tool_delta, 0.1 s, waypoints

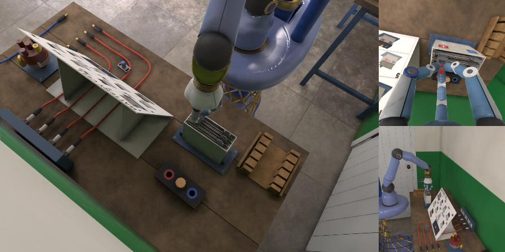R 73 636 330, 1 100 1, 57 0 -82, 10, tips 0 -14 146, 12 6 146, -10 5 146. Base. Camera 1629, 6 91 41, 100 -7 0

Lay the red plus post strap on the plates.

R499500506499500499490t500515492i481488487m518489488 B500500500
